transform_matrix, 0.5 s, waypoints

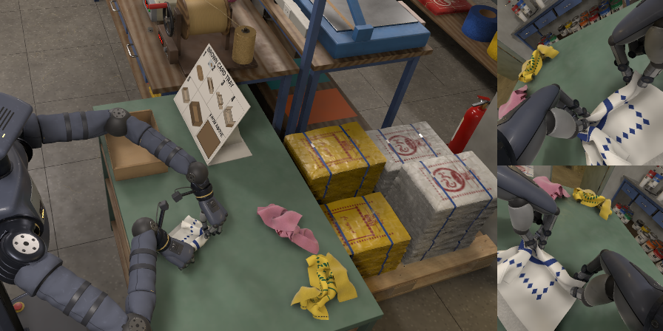R 507 -162 876, 12 21 -97, 81 -58 -3, 1, tips 16 35 125, 25 51 126, 7 50 126, -10 43 56, -22 42 51. L 613 -91 877, -9 0 -100, -45 89 4, 0, tips 16 -39 125, 25 -50 126, 2 -47 124, -10 -43 56, -22 -42 51. Base. Camera 226 -1037 2270, 33 62 -72, 93 -36 11
right matrix: 0.572 0.811 0.119 0.507 0.783 -0.584 0.215 -0.162 0.244 -0.029 -0.969 0.876; gripper: 0.001; thumb: 0.016 0.035 0.125; index: 0.025 0.051 0.126; middle: 0.007 0.050 0.126; ring: -0.010 0.043 0.056; little: -0.022 0.042 0.051
left matrix: -0.888 -0.451 -0.094 0.613 -0.452 0.892 -0.003 -0.091 0.085 0.040 -0.996 0.877; gripper: 0.000; thumb: 0.016 -0.039 0.125; index: 0.025 -0.050 0.126; middle: 0.002 -0.047 0.124; ring: -0.010 -0.043 0.056; little: -0.022 -0.042 0.051
base: 0.000 0.000 0.000

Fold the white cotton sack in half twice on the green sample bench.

right matrix: 0.572 0.811 0.120 0.512 0.783 -0.584 0.214 -0.170 0.244 -0.029 -0.969 0.861; gripper: 0.000; thumb: 0.016 0.049 0.121; index: 0.022 0.042 0.123; middle: 0.006 0.044 0.122; little: -0.021 0.042 0.051
left matrix: -0.887 -0.452 -0.092 0.619 -0.454 0.891 -0.003 -0.097 0.083 0.039 -0.996 0.861; thumb: 0.018 -0.064 0.114; index: 0.020 -0.037 0.120; middle: 0.005 -0.039 0.119; ring: -0.011 -0.042 0.056; little: -0.021 -0.041 0.052
